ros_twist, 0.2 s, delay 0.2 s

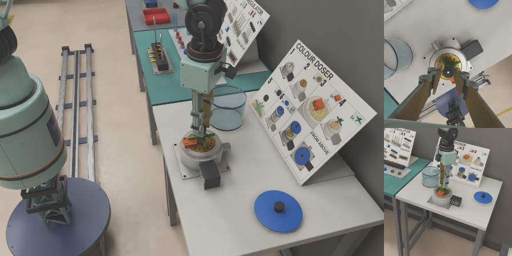R 630 -302 147, 0 0 -100, -65 -76 0, 36. Base. Camera 426 -978 786, 18 71 -68, 97 -24 1

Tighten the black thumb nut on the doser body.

twist: {linear: {x: 0.000, y: -0.002, z: -0.001}, angular: {x: 0.00, y: 0.00, z: -0.04}}
gripper: {position: 0.000}
cmd_vel: {linear: {x: 0.000, y: 0.000}, angular: {z: 0.00}}
